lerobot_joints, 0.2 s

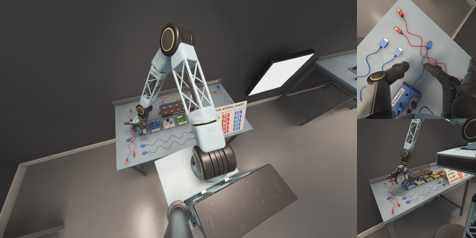R joints 7 57 33 121 -22 5 4, 539 313 990, -5 43 -90, 87 46 17, 35, tips 0 -30 176, 30 125 157, 0 28 178, -30 125 157. Torso joints 758. Camera 3 176 1895, 49 -21 -85, -40 -92 0
{"j1.pos": 7.3, "j2.pos": 57.0, "j3.pos": 33.4, "j4.pos": 120.6, "j5.pos": -21.9, "j6.pos": 4.9, "j7.pos": 3.9, "grip.pos": 23, "thumb_x.pos": 0.0, "thumb_y.pos": -30.2, "thumb_z.pos": 175.6, "index_x.pos": 30.3, "index_y.pos": 124.9, "index_z.pos": 156.7, "middle_x.pos": 0.0, "middle_y.pos": 28.5, "middle_z.pos": 177.8, "ring_x.pos": -30.3, "ring_y.pos": 124.7, "ring_z.pos": 156.7, "t1.pos": 757.8}

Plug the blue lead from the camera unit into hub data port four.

{"j1.pos": 10.0, "j2.pos": 63.8, "j3.pos": 37.9, "j4.pos": 115.9, "j5.pos": -19.7, "j6.pos": 6.5, "j7.pos": 4.9, "grip.pos": 23, "thumb_x.pos": 0.0, "thumb_y.pos": -30.1, "thumb_z.pos": 175.6, "index_x.pos": 30.3, "index_y.pos": 124.3, "index_z.pos": 157.1, "middle_x.pos": 0.0, "middle_y.pos": 29.1, "middle_z.pos": 178.1, "ring_x.pos": -30.3, "ring_y.pos": 124.9, "ring_z.pos": 156.6, "t1.pos": 757.7}
